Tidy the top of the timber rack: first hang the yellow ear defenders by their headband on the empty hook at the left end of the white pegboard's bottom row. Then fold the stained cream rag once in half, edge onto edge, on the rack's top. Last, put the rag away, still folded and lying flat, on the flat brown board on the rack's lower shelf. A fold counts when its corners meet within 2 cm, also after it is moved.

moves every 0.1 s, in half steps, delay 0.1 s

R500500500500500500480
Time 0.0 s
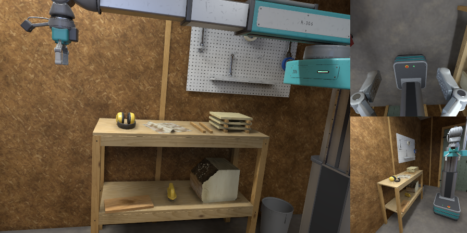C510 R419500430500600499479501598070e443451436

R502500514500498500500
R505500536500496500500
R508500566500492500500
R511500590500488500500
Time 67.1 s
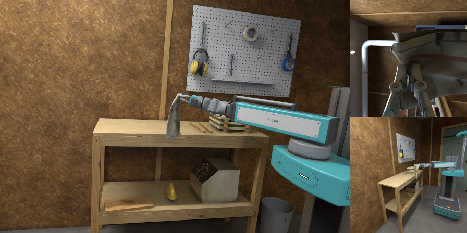C510 R511531581405483525483598504003e573539550

R500528500e500530500
R500534500e500536500
R500542500e500540500
R500546500e502542501
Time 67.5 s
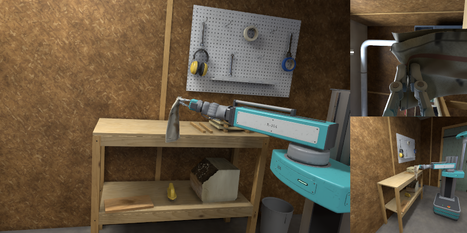C510 R511537581405483525483598504003e573545550

R500552500e502544501
R500554500e502544501
R500554500e502544501
R500552500e502544501
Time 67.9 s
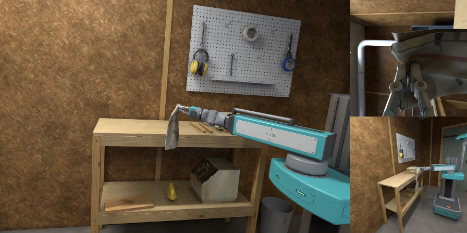C510 R511547581405484525484599504003e573555550

R500548500e500544500
R500550500e500544500
R500550500e500544500
R500548500e500544500
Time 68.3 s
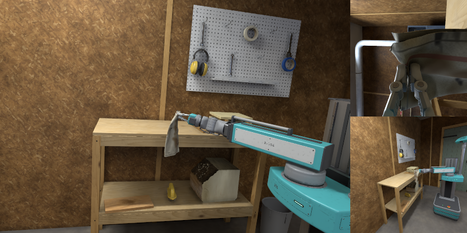C510 R511558581404485525485599504003e573565550

R500548500e500544500
R500550500e500544500
R500550500e500544500
R500550500e500544500
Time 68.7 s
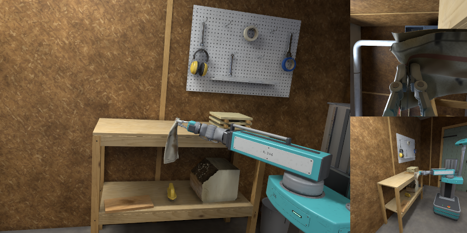C510 R511568581404484525485599504003e573575550

R500550500e500544500
R500548500e500544500
R500548500e500544500
R500550500e500544500
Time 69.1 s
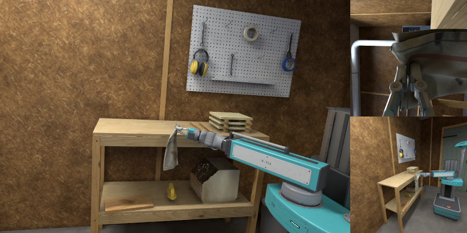C510 R511578581404484525485599504003e573585550

R500550500e500544500
R500550500e500544500
R500550500e500544500
R500550500e500544500
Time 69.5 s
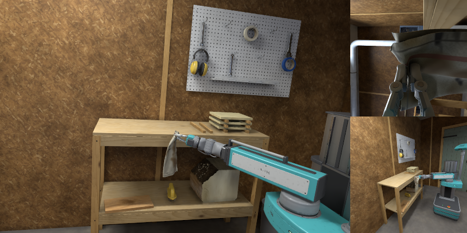C510 R511588581404485525485599504003e573595550

R500550500e500544500
R500550500e500544500
R500548500e500544500
R500550500e500544500
